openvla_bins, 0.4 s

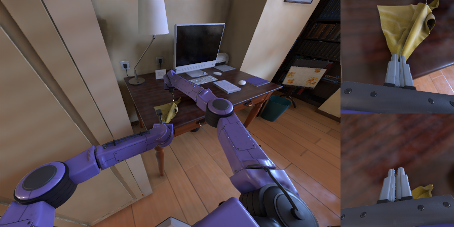R 10 -174 848, 2 11 99, 100 2 -2, 6. L -37 64 669, -1 -12 99, 100 -1 1, 2. Camera 503, 0 -76 -65

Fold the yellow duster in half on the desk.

136 116 124 132 131 129 0 123 129 127 127 124 124 0
